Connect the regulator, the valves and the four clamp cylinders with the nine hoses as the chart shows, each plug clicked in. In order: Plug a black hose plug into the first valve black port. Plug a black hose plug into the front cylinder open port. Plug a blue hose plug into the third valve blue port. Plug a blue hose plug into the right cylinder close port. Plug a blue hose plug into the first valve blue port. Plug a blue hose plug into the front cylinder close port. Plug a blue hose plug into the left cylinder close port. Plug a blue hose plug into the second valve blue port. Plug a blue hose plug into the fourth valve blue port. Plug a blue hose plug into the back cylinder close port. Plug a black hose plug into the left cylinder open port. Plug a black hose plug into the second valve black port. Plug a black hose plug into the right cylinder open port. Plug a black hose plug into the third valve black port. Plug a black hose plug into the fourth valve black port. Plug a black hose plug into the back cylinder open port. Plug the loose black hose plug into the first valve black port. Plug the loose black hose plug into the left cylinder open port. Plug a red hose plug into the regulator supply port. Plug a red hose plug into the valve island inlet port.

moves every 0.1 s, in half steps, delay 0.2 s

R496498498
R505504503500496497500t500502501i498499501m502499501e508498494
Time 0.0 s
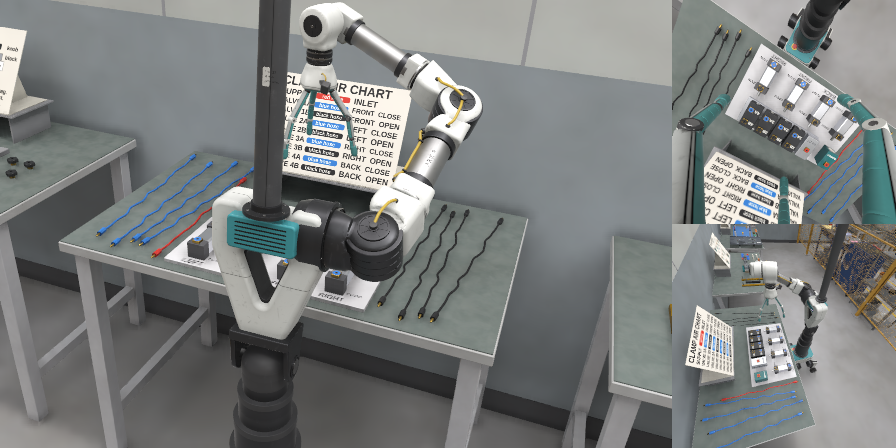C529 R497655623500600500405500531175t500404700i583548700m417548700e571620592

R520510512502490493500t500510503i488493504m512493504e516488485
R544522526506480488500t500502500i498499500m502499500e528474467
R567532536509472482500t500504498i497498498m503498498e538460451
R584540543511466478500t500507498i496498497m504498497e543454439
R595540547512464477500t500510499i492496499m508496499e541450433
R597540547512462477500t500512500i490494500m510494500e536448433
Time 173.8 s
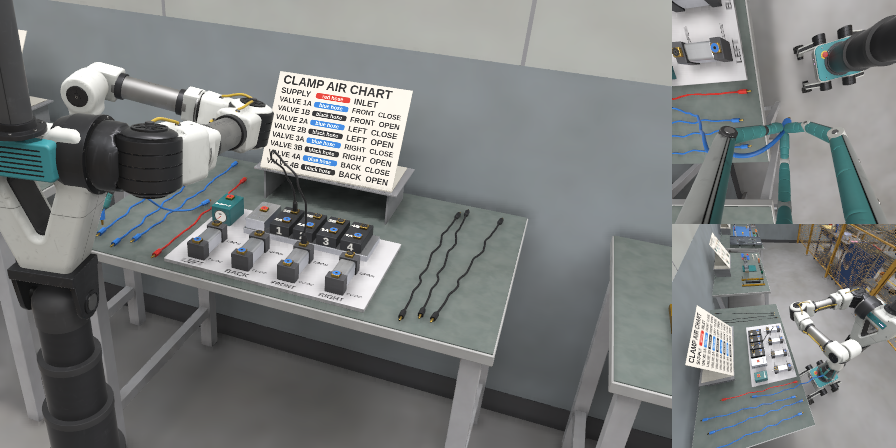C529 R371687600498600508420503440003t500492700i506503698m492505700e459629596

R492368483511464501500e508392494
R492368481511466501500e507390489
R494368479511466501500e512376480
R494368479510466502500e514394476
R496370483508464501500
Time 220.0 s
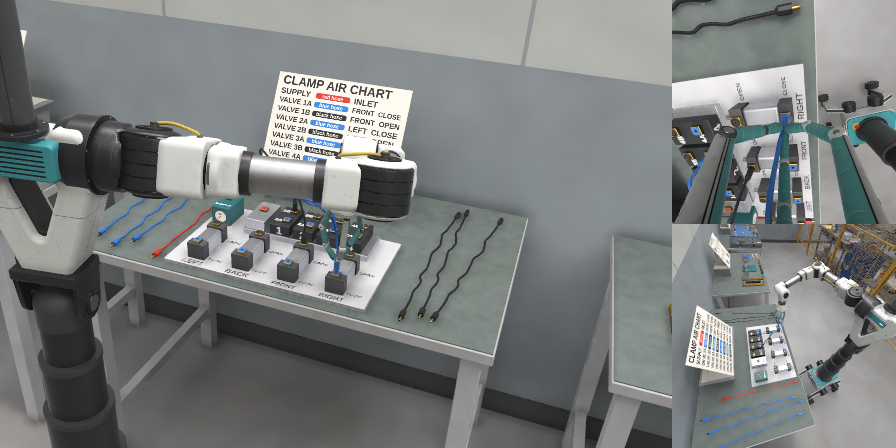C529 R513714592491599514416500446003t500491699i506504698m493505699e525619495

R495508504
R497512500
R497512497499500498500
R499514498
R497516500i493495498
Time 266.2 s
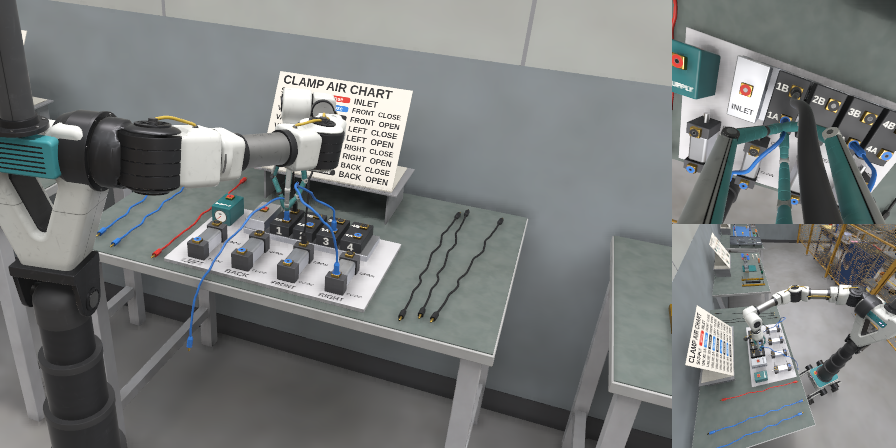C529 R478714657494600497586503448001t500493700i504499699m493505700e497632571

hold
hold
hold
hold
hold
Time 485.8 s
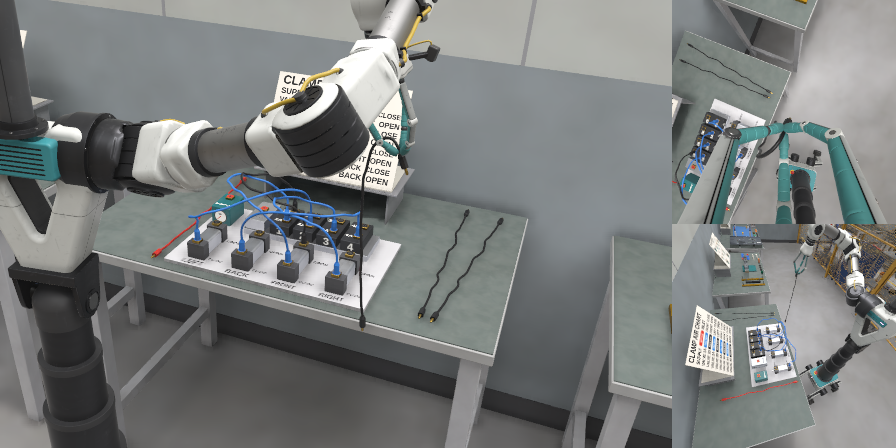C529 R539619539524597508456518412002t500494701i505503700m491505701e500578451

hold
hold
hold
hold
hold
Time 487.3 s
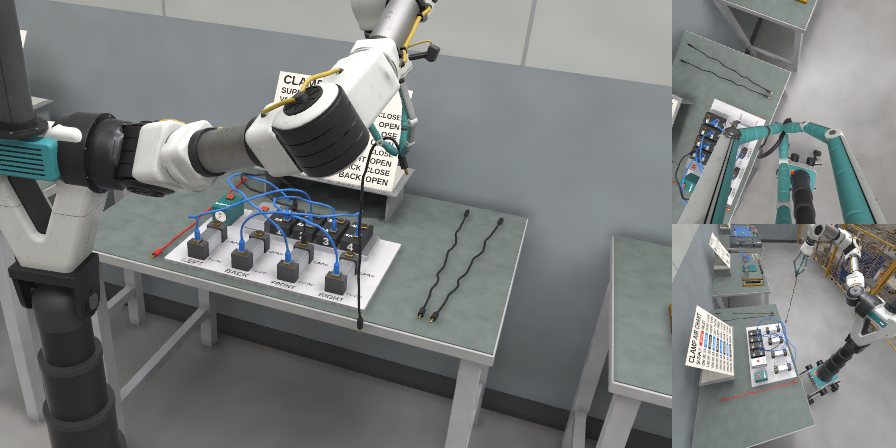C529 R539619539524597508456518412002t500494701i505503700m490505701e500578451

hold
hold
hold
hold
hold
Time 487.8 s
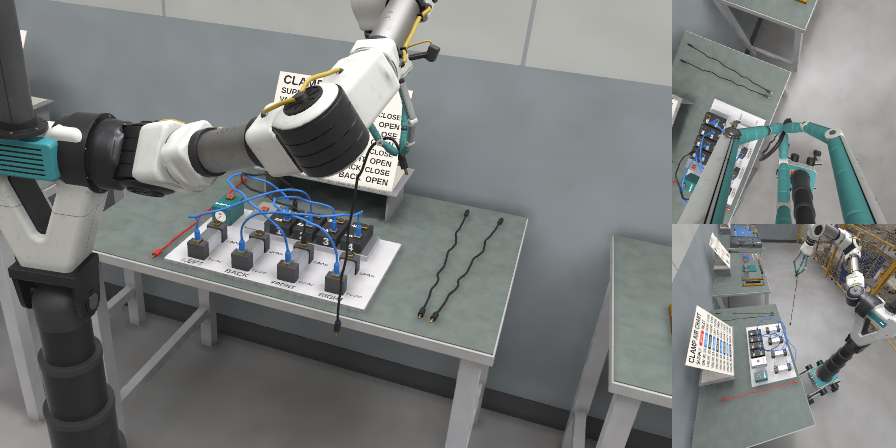C529 R539619539524597508456518412002t500494701i505503700m490505701e500578451

hold
hold
hold
hold
hold
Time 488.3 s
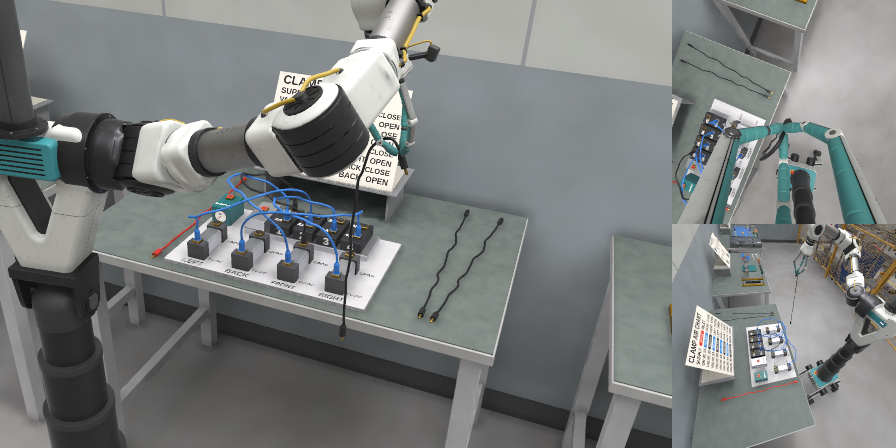C529 R539619539524597508456518412002t500494701i505503700m490505701e500578451

hold
hold
hold
hold
hold
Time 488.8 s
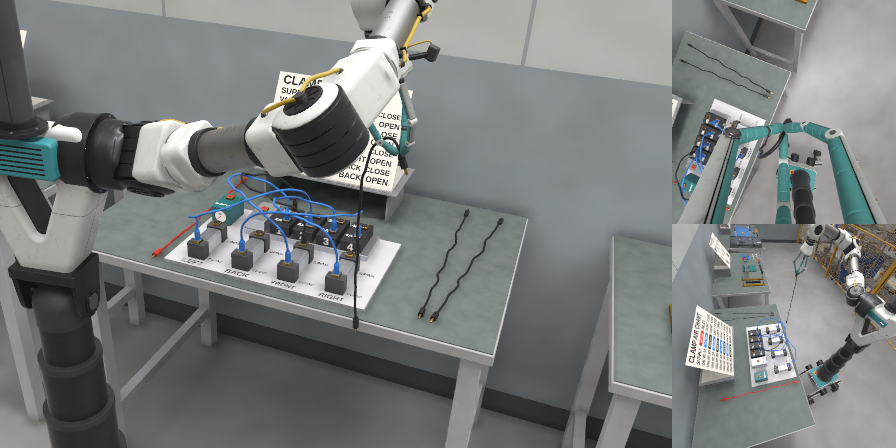C529 R539619539524597508456518412002t500494701i505503700m490505701e500578451

hold
hold
hold
hold
hold
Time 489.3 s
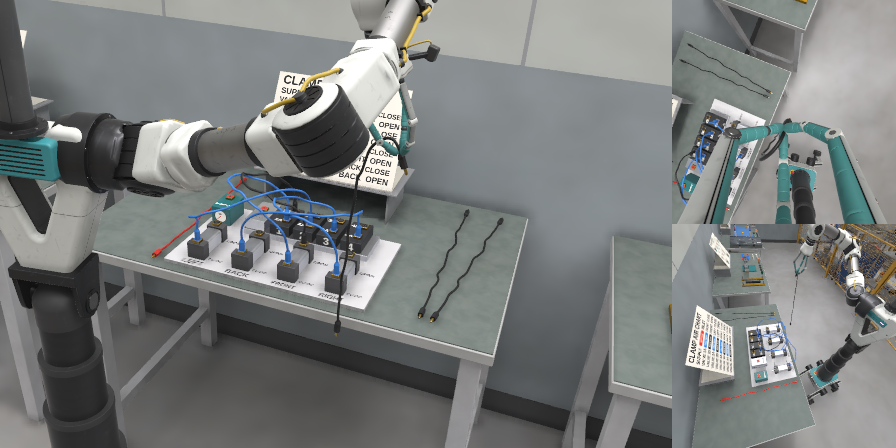C529 R539619539524597508456518412002t500494701i505503700m490504701e500578451

hold
hold
hold
hold
hold
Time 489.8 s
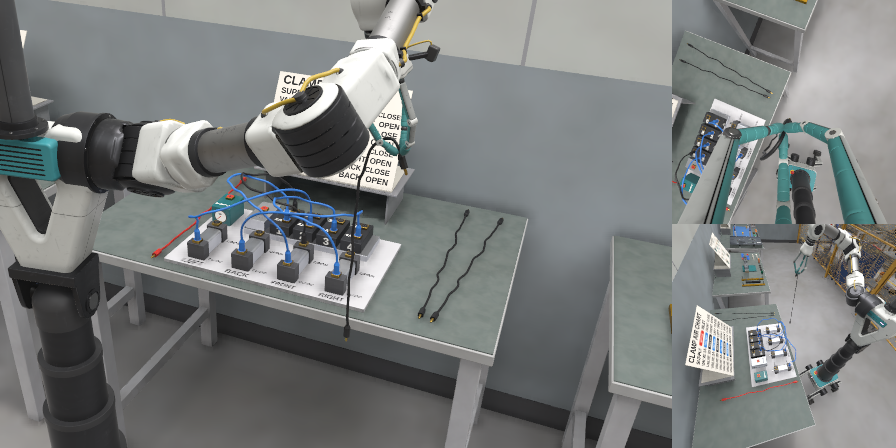C529 R539619539524597508456518412002t500494701i505503700m490504701e500578451

hold
hold
hold
hold
hold
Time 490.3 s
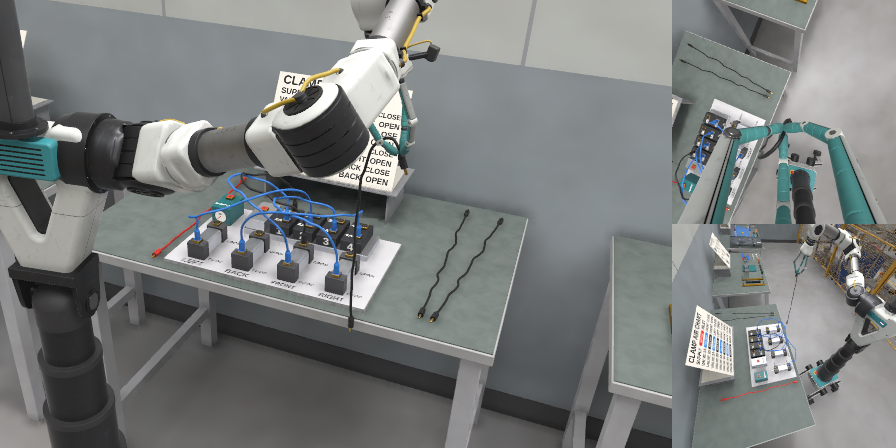C529 R539619539524597508456518412002t500494701i505503700m490504701e500578451

hold
hold
hold
hold
hold
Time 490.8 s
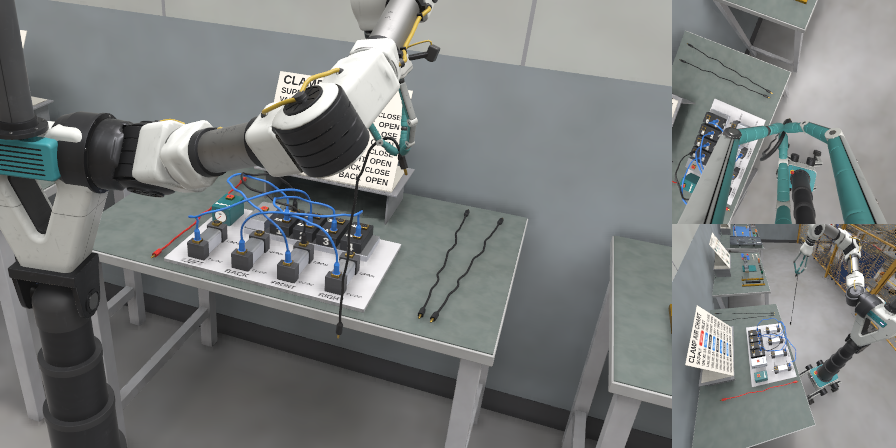C529 R539619539524597508456518412002t500494701i505503700m490504701e500578451

hold
hold
hold
hold
hold
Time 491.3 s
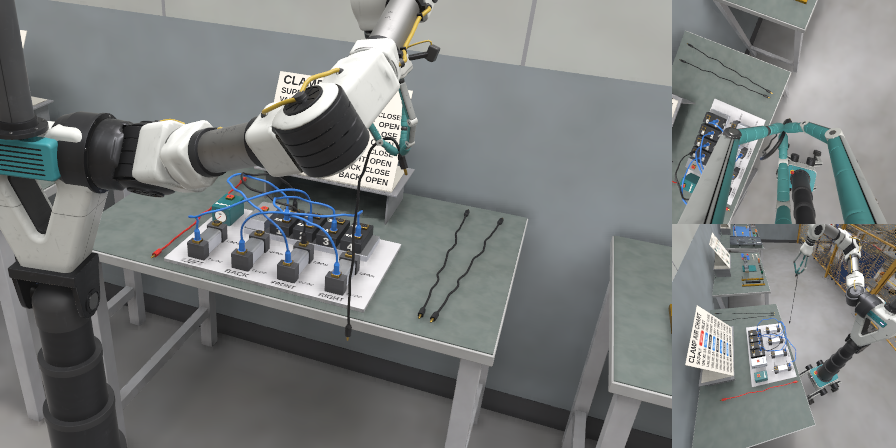C529 R539619539524597508456518412002t500494701i505503700m490504701e500578451

hold
hold
hold
hold
hold
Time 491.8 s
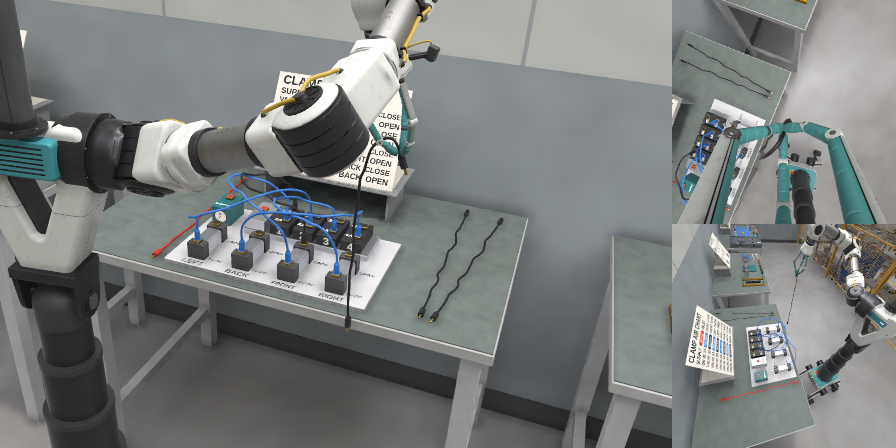C529 R539619539524597508456518412002t500494701i505503700m490504701e500578451

hold
hold
hold
hold
hold
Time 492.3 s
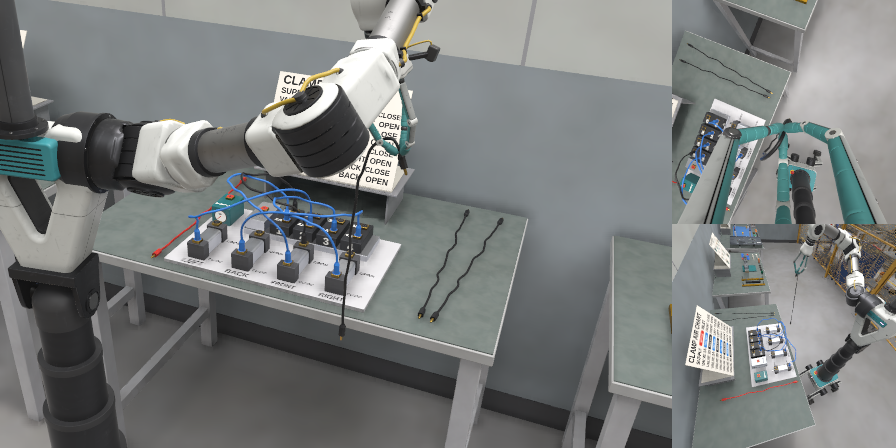C529 R539619539524597508456518412002t500494701i505503700m490504701e500578451

hold
hold
hold
hold
hold
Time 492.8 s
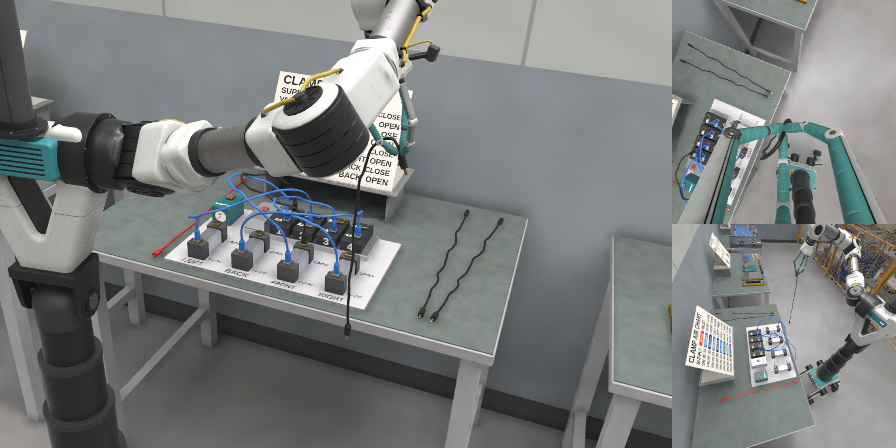C529 R539619539524597508456518412002t500494701i505503700m490504701e500578451

hold
hold
hold
hold
hold
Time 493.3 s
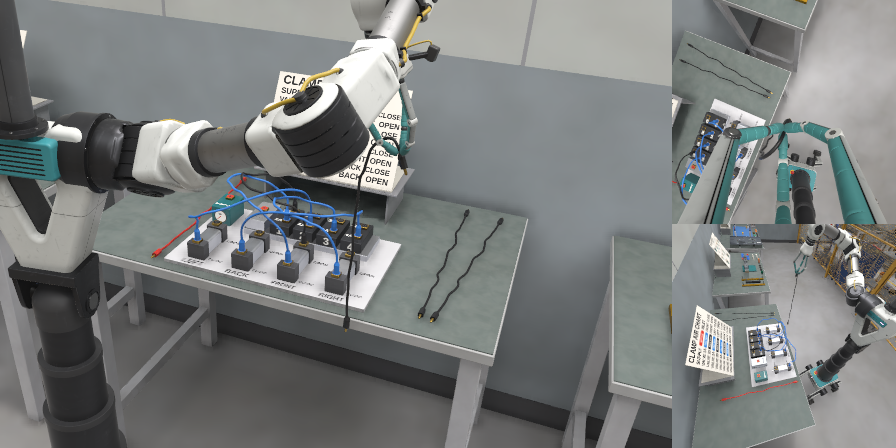C529 R539619539524597508456518412002t500494701i505503700m490504701e500578451

hold
hold
hold
hold
hold
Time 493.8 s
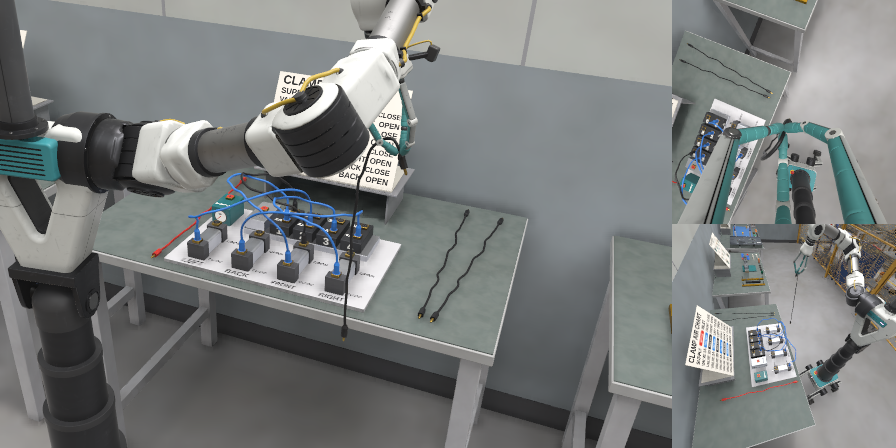C529 R539619539524597508456518412002t500494701i505503700m490504701e500578451

hold
hold
hold
hold
hold
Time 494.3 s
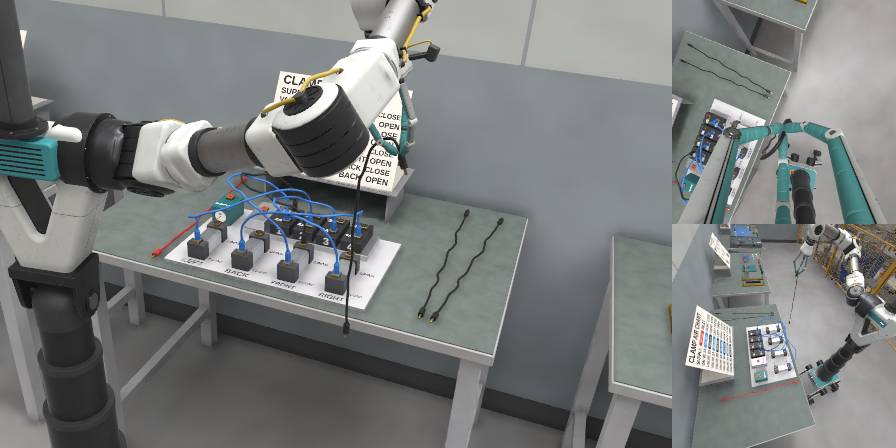C529 R539619539524597508456518412002t500494701i505503700m490504701e500578451

hold
hold
hold
hold
hold
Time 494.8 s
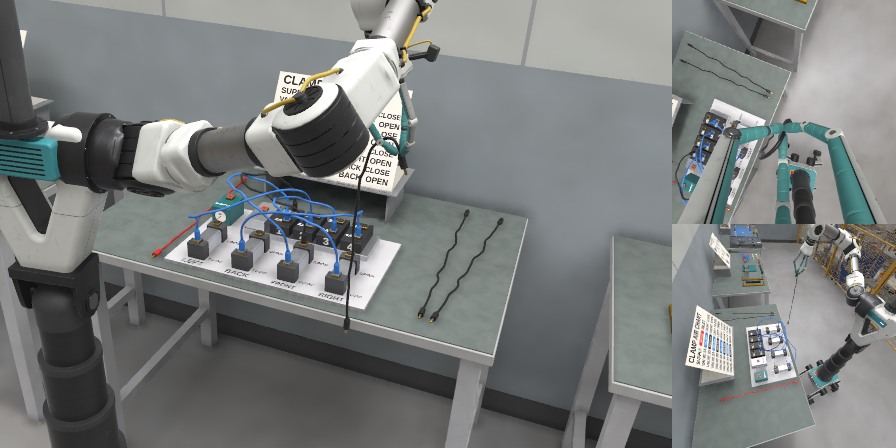C529 R539619539524597508456518412002t500494701i505503700m490504701e500578451

hold
hold
hold
hold
hold
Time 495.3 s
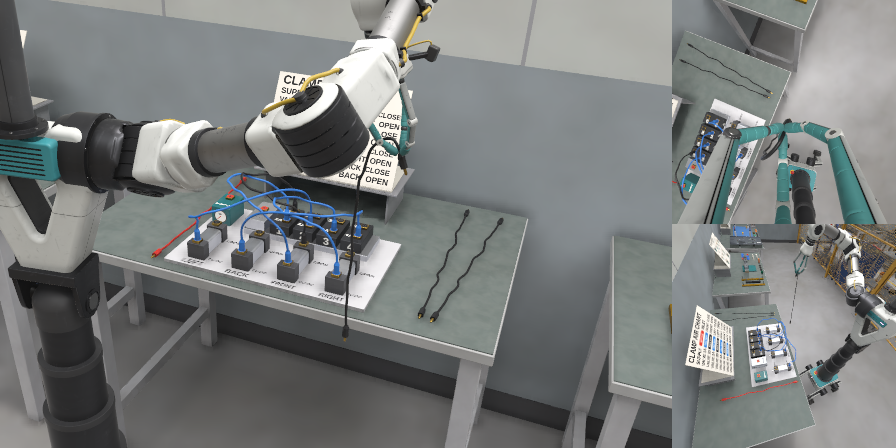C529 R539619539524597508456518412002t500494701i505503700m490504701e500578451

hold
hold
hold
hold
hold
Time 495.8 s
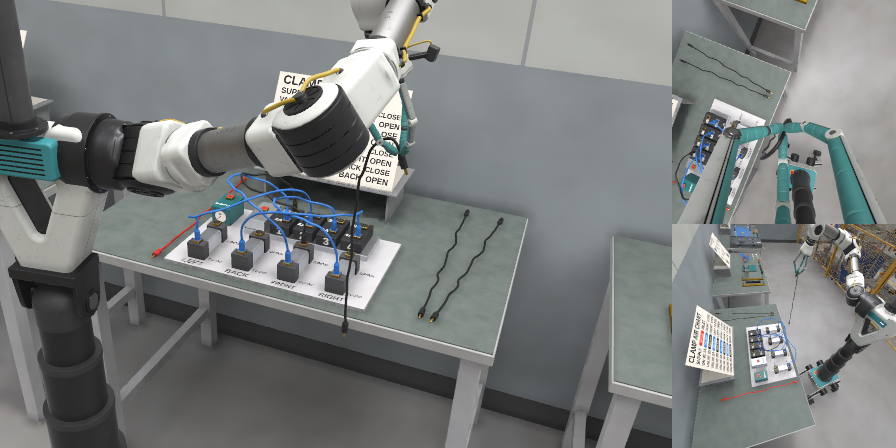C529 R539619539524597508456518412002t500494701i505503700m490504701e500578451

hold
hold
hold
hold
hold
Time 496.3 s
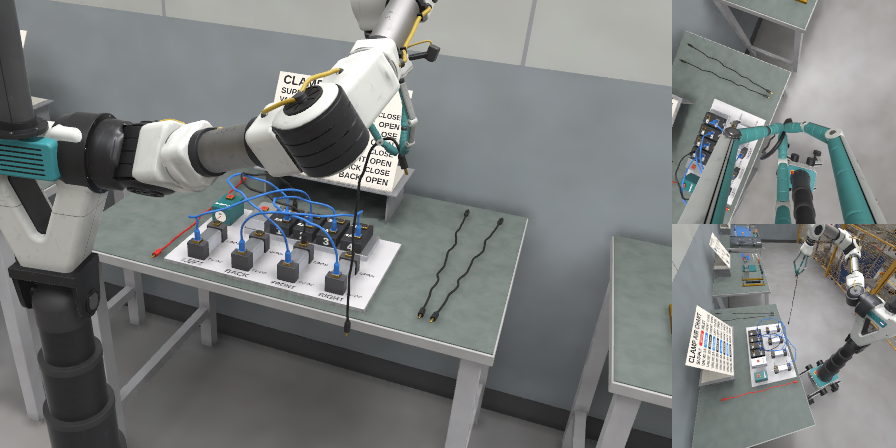C529 R539619539524597508456518412002t500494701i505503700m490504701e500578451

hold
hold
hold
R493516503498494501500
R485540507497486503500
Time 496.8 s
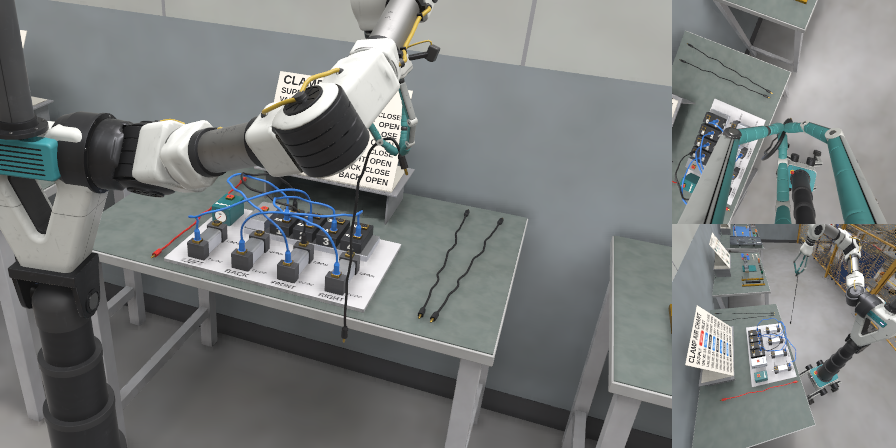C529 R539619539524597508456518412002t500494701i505503700m490504701e500578451

R477574513494478505500
R469600520492470506500
R465616526492466509500
R461620531492464509500
R461620531492464509500
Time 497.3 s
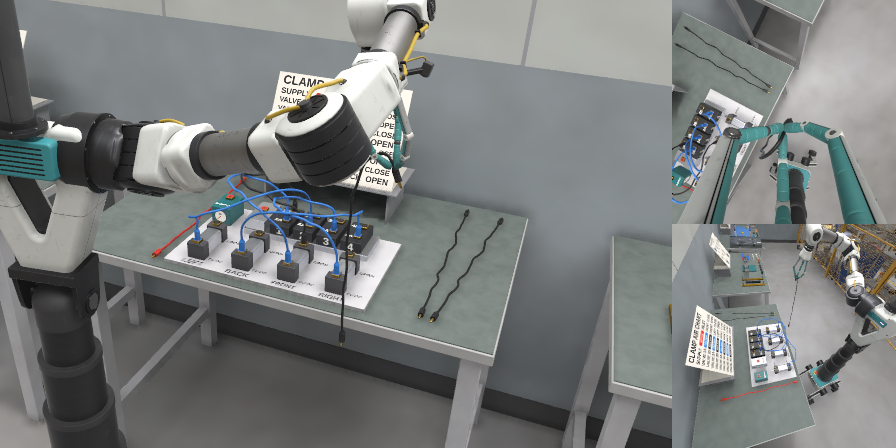C529 R537627540522597508462516409002t500494701i505503700m490503701e502581451

R460620530492462509500
R457618527492462509500
R455618524492462509500
R452616523492462509500
R450616525492462509500e532532536
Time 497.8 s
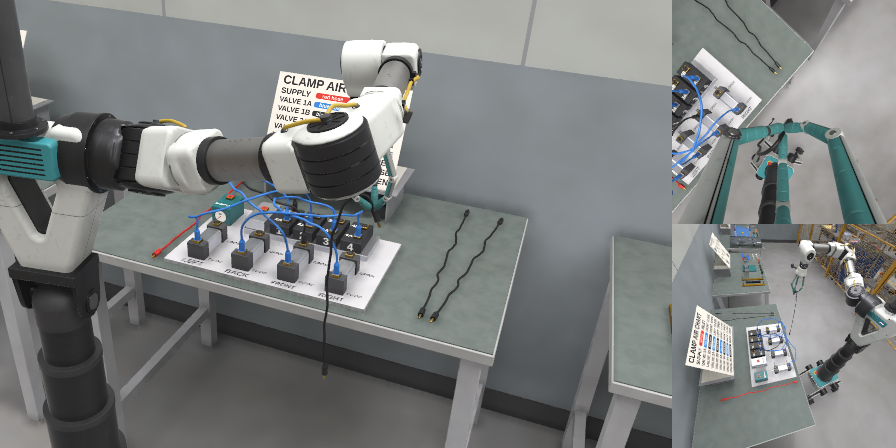C529 R528655546514599506489507401002t500494701i505503700m490503701e506588454

R443606528493462508500
R430596531493460508500
R414584534495458507500
R402578538497456505500
R396574540497456505500
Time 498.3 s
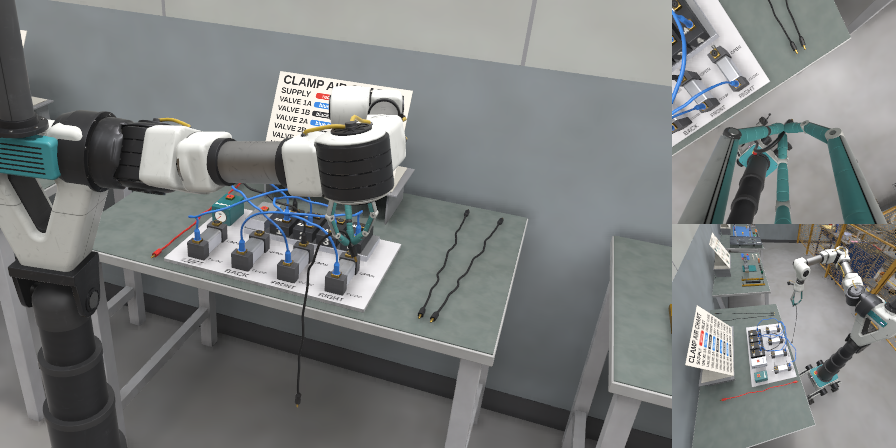C529 R517678552506600503516502401002t500494701i505503700m490503701e513594462

R395572539497456505500
R392570538497456505500
R389568538498456504500
R384556538498458504500
R380540536500460503500
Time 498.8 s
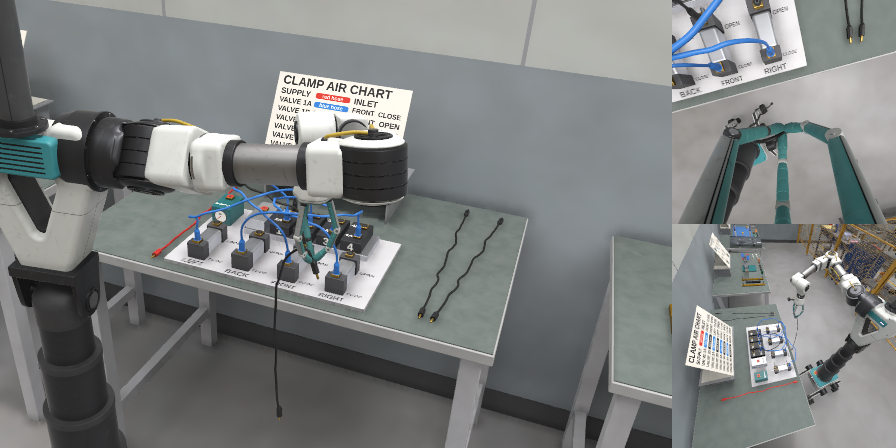C529 R497695559502600501546500411002t500494701i505503700m490503701e520602476

R377520538500462503500
R375506539500462503500
R375500539500462500500
R375498537500462500500
R374496535500464500500e482576630
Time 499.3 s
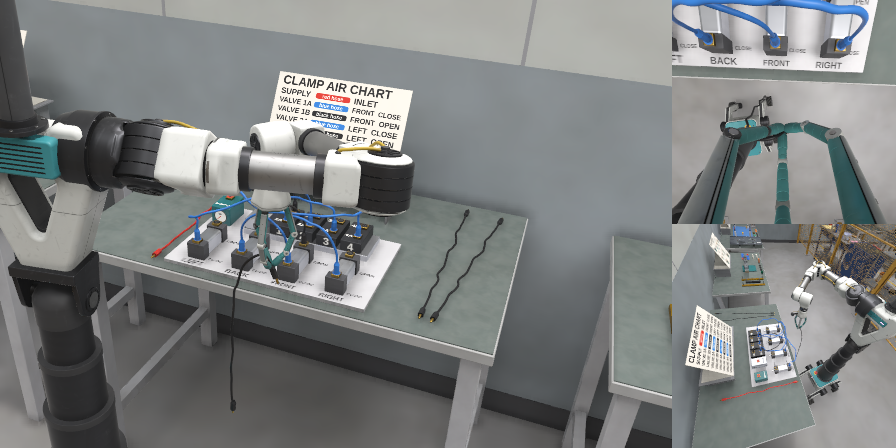C529 R473703567500600500569500428002t500494701i505503700m490503701e525618498

R374494535500464500500e471570636
R374486535500466500500
R374478538500468500500
R377468538501472502500
R378460537501476502500e428530640
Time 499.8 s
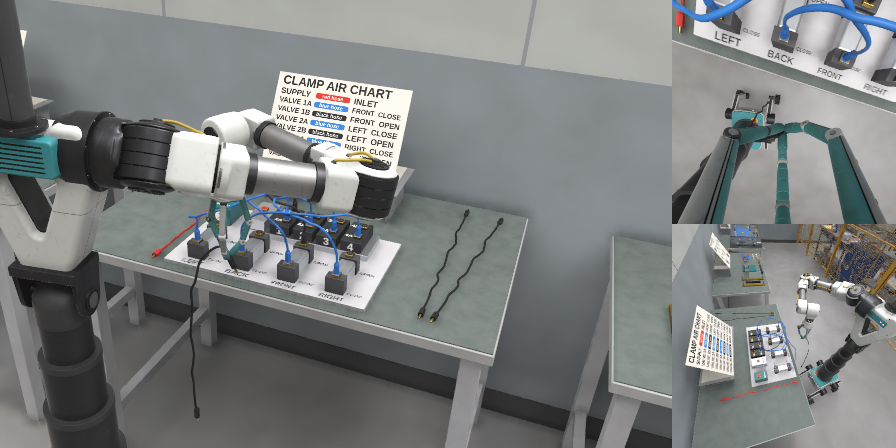C529 R448703575500600500586500448002t500494701i505503700m490503701e521635527

R378452537500478500500e424498641
R377450538500480500500e420470639
R383452543498482501500e421452625
R399460551500482503500e428460599
R434468571497486505500e451474563
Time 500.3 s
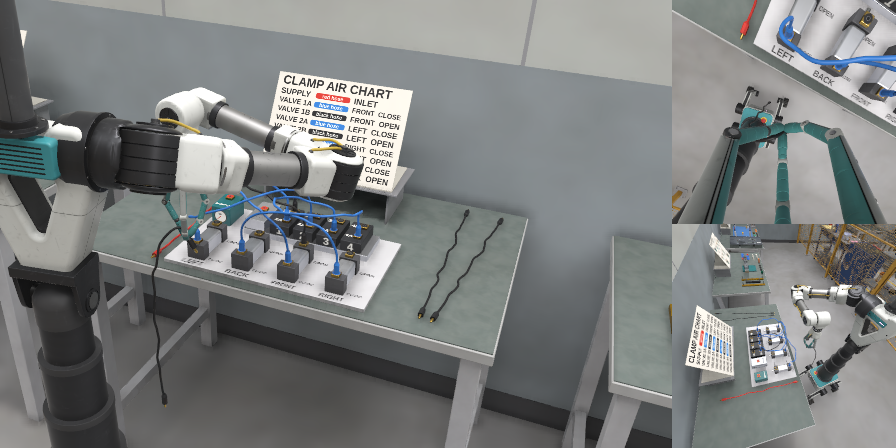C529 R423695584500600500593500464002t500494701i505503700m490503701e505640559

R467476593496490508500
R497484613493496511500
R514486622493498511500
R522488626492500512500
R525490624493500511500
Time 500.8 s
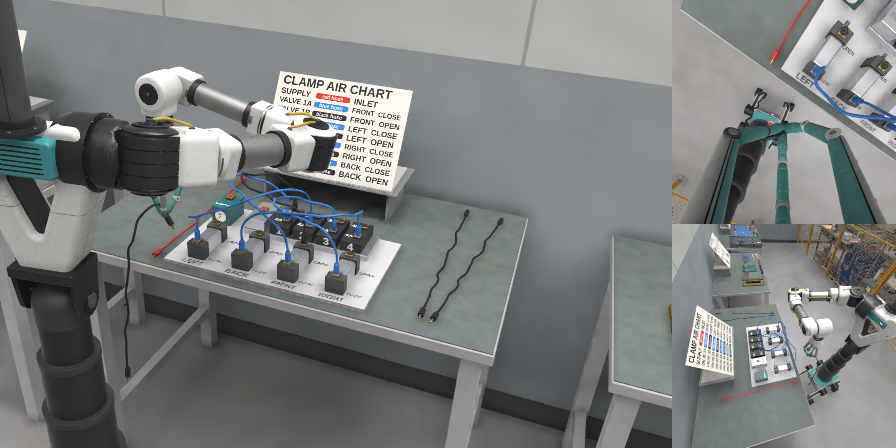C529 R410689599497600497596502473002t500494701i505503700m490503701e494634574

R528500617494500512500
R529510605494498512500
R533526592494498512500
R533536579493498511500
R535542569493500511500
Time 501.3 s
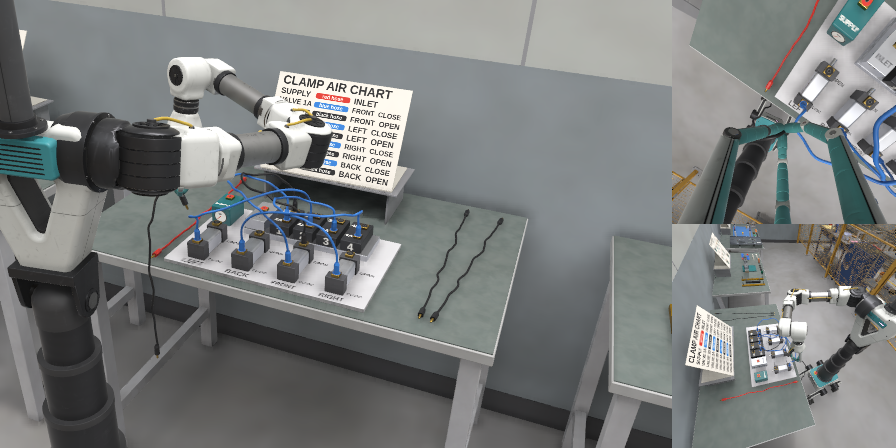C529 R415688624489599491596509473002t500494701i505503700m490503701e491634577

R539540564493500511500
R540540563495500509500
R539540558496500508500
R533538548497500505500
R529534536
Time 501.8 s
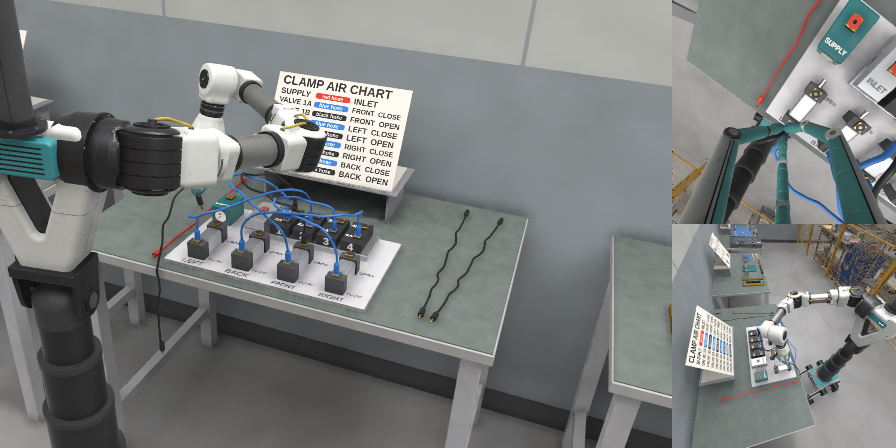C529 R422696639481597485595515473002t500494701i505503700m490503701e488637579

R526530525
R522528521
R518524519
R513518516
R508510509
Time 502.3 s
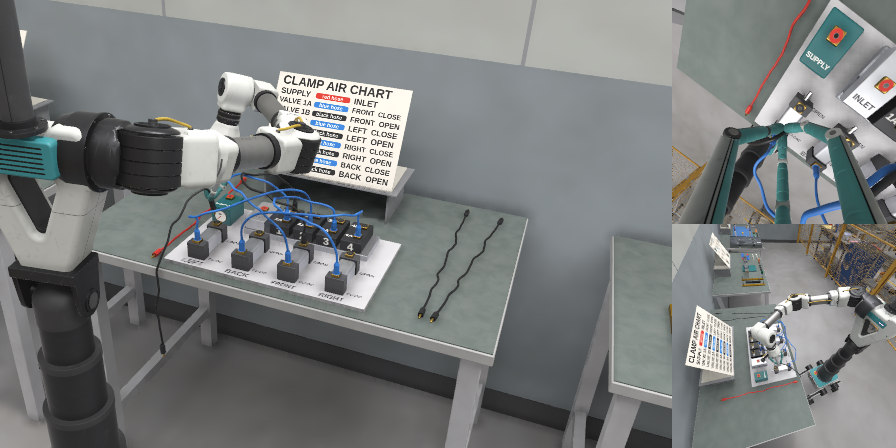C529 R428703647478596483595517473002t500494701i505503700m490503701e485639580

hold
hold
hold
hold
hold
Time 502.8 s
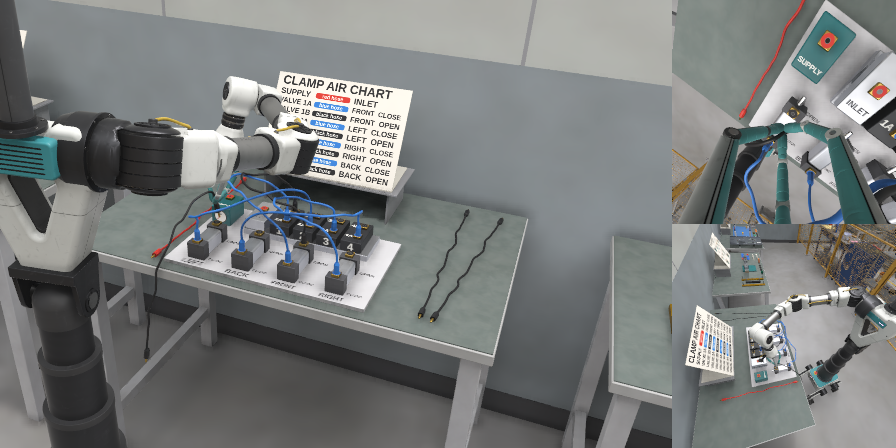C529 R431707649478596483595517473002t500494701i505503700m490503701e484639581

hold
R497498497
R498496494
hold
hold
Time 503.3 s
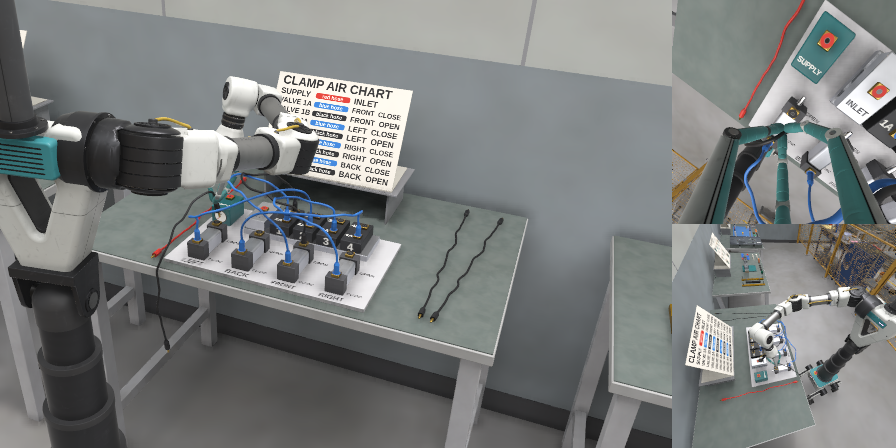C529 R431707649478596483595517473002t500494701i505503700m490503701e484639581

hold
hold
hold
hold
hold
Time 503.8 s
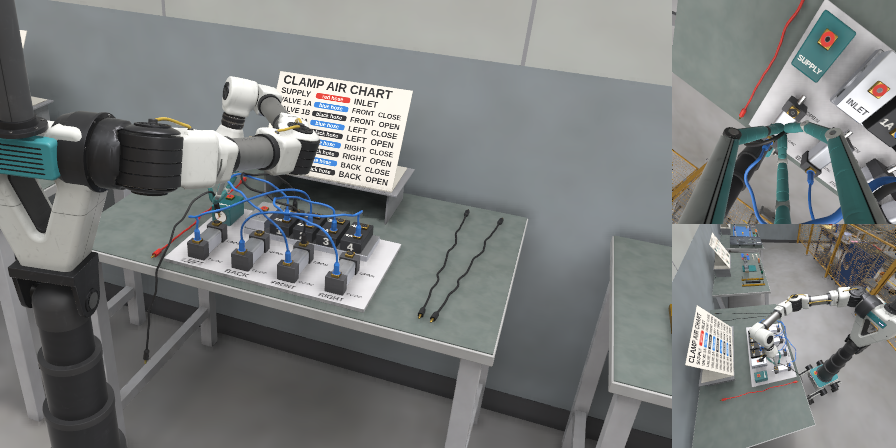C529 R431707649478596483595517473002t500494701i505503700m490503701e484639580

hold
hold
hold
R497498500
R498502501504500505500
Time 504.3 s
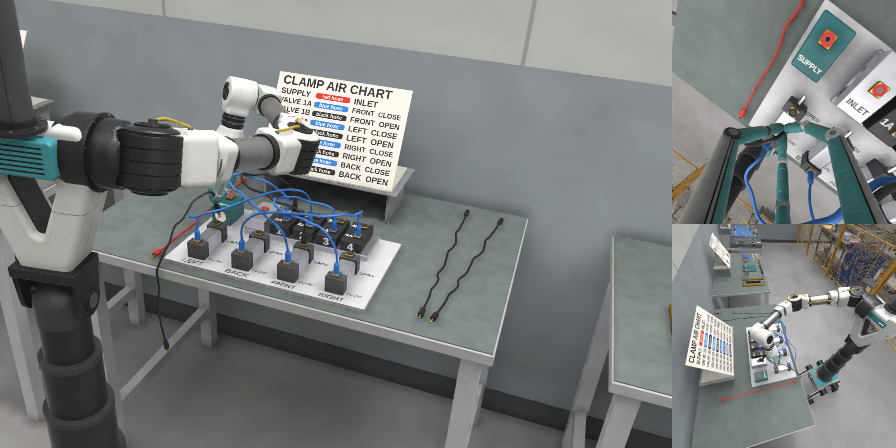C529 R431707649478596483595517473002t500494701i505503700m490503701e484639580

R498504501508500509500
R501508502510500515500
R501508502511500517500
R501508502511500517500
R498506501513500516500
